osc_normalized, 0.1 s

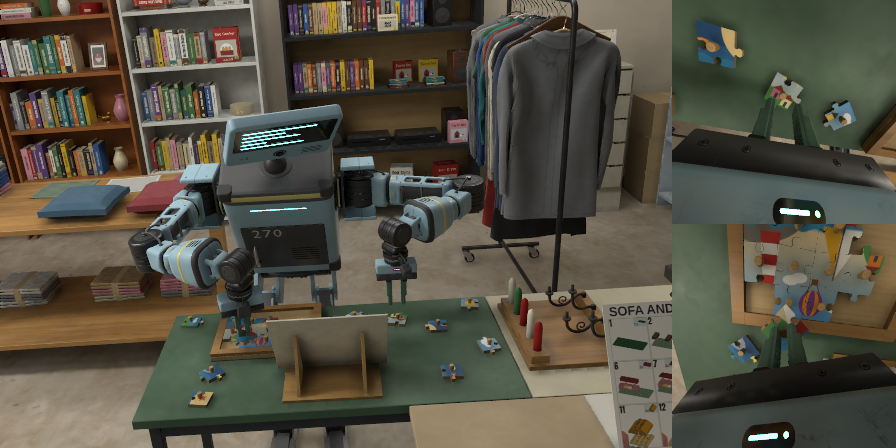R 524 -80 84, -17 -6 -98, -35 94 0, 11. L 380 335 72, 1 0 -100, 2 -100 0, 26. Base. Camera 1976 233 962, -93 -3 -38, -1 100 -6

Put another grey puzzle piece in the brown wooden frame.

[-0.054, 0.029, -0.001, -0.004, 0.004, 0.210, 1.00, 0.000, 0.000, 0.000, 0.000, 0.000, 0.000, 0.54, 0.000, 0.000, 0.000]
